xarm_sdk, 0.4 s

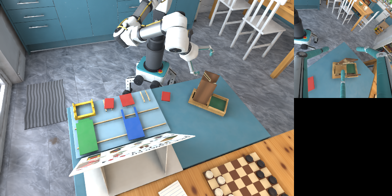R 380 -536 1004, 39 64 -66, 88 -47 6, 106, tips 0 -61 200, 51 29 200, -51 30 200. Base. Camera 349 -1309 1572, -17 60 -78, 93 36 7
arm.set_servo_cartesian([380.5, -536.4, 1003.7, 175.1, -48.6, 65.5])
arm.set_gripper_position(517)
arm.move_thumb(0.0, -61.1, 199.5)
arm.move_index(50.9, 29.3, 199.6)
arm.move_middle(-51.2, 29.5, 199.8)
base.move(0.0, 0.0, 0.0)

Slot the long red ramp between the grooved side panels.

arm.set_servo_cartesian([278.4, -617.8, 954.4, 176.2, -24.5, 59.2])
arm.set_gripper_position(525)
arm.move_thumb(0.0, -59.9, 199.9)
arm.move_index(52.2, 29.9, 199.5)
arm.move_middle(-52.3, 30.1, 199.8)
